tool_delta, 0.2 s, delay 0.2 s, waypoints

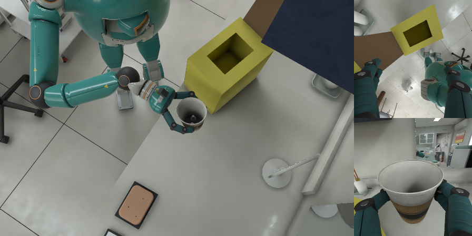R 94 977 288, 86 10 -49, -50 0 -87, 61, tips 0 -42 146, 12 36 146, -12 35 146. L 227 792 625, 0 100 0, -97 0 -22, 126, tips 0 75 145, 12 -74 147, -12 -74 147. Camera 1277, 4 96 28, 100 -4 0

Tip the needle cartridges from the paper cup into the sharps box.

R536451496496500500485t500504500i500496500m500496499 L500500500
